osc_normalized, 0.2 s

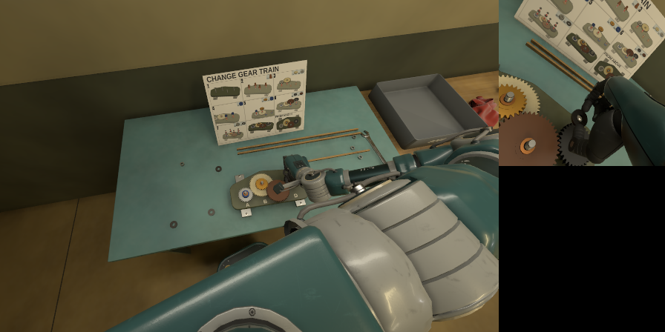R 325 -298 934, 13 -4 -99, 96 -24 13, 11, tips 18 28 107, 18 64 108, 6 44 65, -10 42 57, -22 42 52. Base. Camera 107 -33 1615, 40 -19 -90, -43 -90 0

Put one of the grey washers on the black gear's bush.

[-0.117, -0.084, -0.033, 0.000, 0.000, 0.000, 1.00, 0.000, 0.000, 0.000, 0.000, 0.000, 0.000, 0.000, 0.000, 0.000, 0.000, 0.000, 0.000, 0.000, 0.000, 0.000, 0.000, 0.000, 0.000]
